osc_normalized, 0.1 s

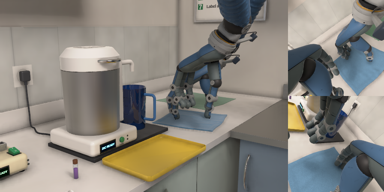R 786 -395 27, 1 0 -100, 78 62 1, 100, tips 26 12 198, 37 138 200, 7 138 199, -22 138 194. L 683 -267 111, 0 0 -100, -100 6 0, 46, tips 26 -39 198, 37 -110 200, 7 -111 199, -22 -111 194. Camera 144 712 371, 61 -76 -21, -78 -63 -1

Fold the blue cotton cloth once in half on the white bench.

[0.000, 0.000, 0.000, 0.000, 0.000, 0.000, -0.30, 0.000, 0.000, 0.000, 0.000, 0.000, 0.000, 0.000, 0.000, 0.000, 0.000, 0.000, 0.000, 0.000, 0.000, 0.000, 0.000, 0.000, 0.000, 0.40, 0.000, 0.000, 0.000, 0.000, 0.000, 0.000, 0.000, 0.000, 0.000, 0.000, 0.000, 0.000]
